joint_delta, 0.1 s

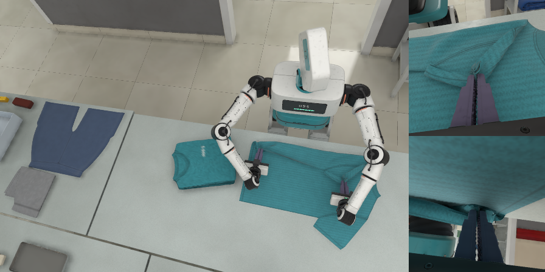R joints 88 30 -121 80 -41 104 -138, 283 -195 830, -88 2 -47, -2 -100 0, 4. L joints 89 20 -126 48 -47 115 -160, 399 251 834, -81 2 -59, 3 100 0, 4. Torso joints 301. Base. Camera 1002 -42 2540, -40 -26 -88, -23 96 -18

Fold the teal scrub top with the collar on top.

R498500500498498499498497 L497499500497499499499497
